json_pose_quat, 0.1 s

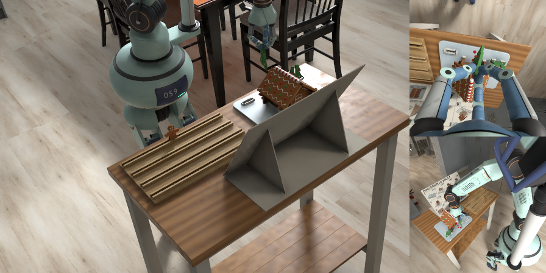R 357 221 182, -2 -2 -100, 38 92 -3, 2, tips 0 -11 146, 6 6 144, -6 5 144. Base. Camera 1593 -790 1080, -68 40 -62, 58 80 -12
{"arm": {"position": [0.357, 0.221, 0.182], "rotation": [0.009, -0.196, -0.981, 0.011], "gripper": 0.002, "thumb": [0.000, -0.011, 0.146], "index": [0.006, 0.006, 0.144], "middle": [-0.006, 0.005, 0.144]}, "base": [0.000, 0.000, 0.000]}

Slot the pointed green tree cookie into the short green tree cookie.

{"arm": {"position": [0.383, 0.269, 0.183], "rotation": [0.008, -0.114, -0.993, 0.012], "gripper": 0.014, "thumb": [0.000, 0.014, 0.130], "index": [-0.006, -0.014, 0.131], "middle": [0.005, -0.013, 0.132]}}
